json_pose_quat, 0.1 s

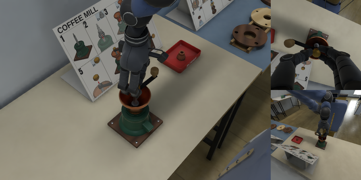R 504 26 209, 0 0 -100, -34 94 0, 15, tips 0 -20 176, 15 16 177, -15 18 178. Camera 103 434 873, 45 -45 -77, -71 -70 0
{"arm": {"position": [0.504, 0.026, 0.209], "rotation": [0.002, -0.172, 0.985, -0.001], "gripper": 0.015, "thumb": [0.000, -0.020, 0.176], "index": [0.015, 0.016, 0.177], "middle": [-0.015, 0.018, 0.178]}}

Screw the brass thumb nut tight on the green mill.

{"arm": {"position": [0.503, 0.028, 0.210], "rotation": [0.002, -0.176, 0.984, 0.000], "gripper": 0.000, "thumb": [0.000, 0.002, 0.166], "index": [0.015, 0.003, 0.171], "middle": [-0.015, 0.001, 0.171]}}
